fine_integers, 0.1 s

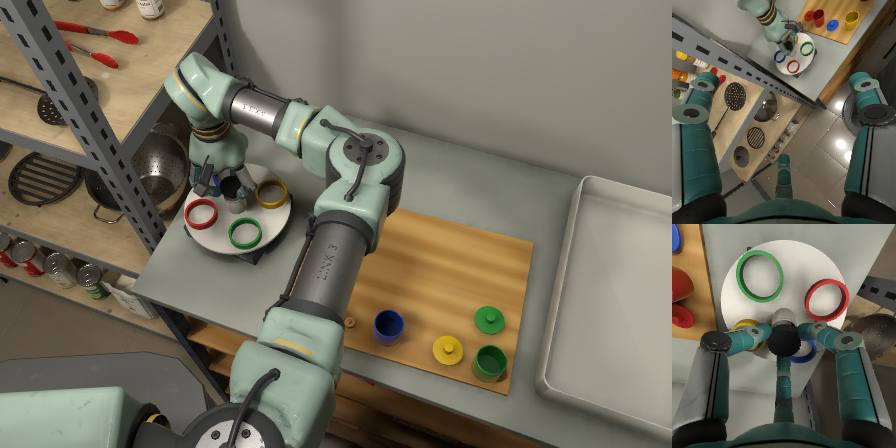R 559 -131 957, 0 0 -100, 65 76 -1, 33, tips 0 -24 146, 21 13 146, -22 12 146. L 373 136 1263, 46 -51 -73, -80 -60 -8, 142, tips 0 82 147, 71 -41 147, -71 -41 147. Base. Camera -30 -308 1784, 52 0 -86, -5 -100 -3
55906,-13120,95718,-10956,-29412,78,3337,0,-2444,14587,2118,1278,14603,-2182,1195,14639,37310,13574,126256,24033,-12441,9961,14210,0,8201,14657,7110,-4105,14652,-7109,-4106,14652,0,0,0

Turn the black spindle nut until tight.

55946,-13115,95789,-3182,-31227,98,3686,0,-2701,14586,2370,1376,14603,-2333,1349,14639,37298,13570,126261,24034,-12449,9974,14210,0,8202,14656,7111,-4105,14652,-7109,-4107,14652,8,7,2
